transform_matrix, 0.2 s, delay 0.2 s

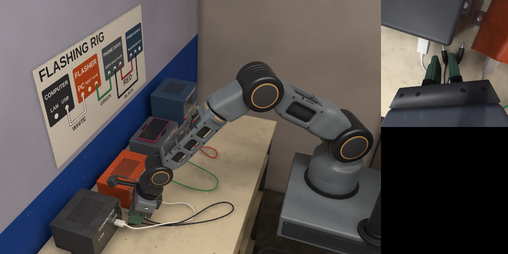R 573 287 36, 36 18 -92, 45 -89 0, 18. Base. Camera 161 939 871, 29 -77 -57, -94 -35 0
matrix: 0.820 0.448 0.357 0.573 0.410 -0.894 0.179 0.287 0.399 0.000 -0.917 0.036; gripper: 0.018
base: 0.000 0.000 0.000

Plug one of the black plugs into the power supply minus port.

matrix: 0.820 0.447 0.357 0.573 0.410 -0.894 0.179 0.286 0.399 -0.001 -0.917 0.030
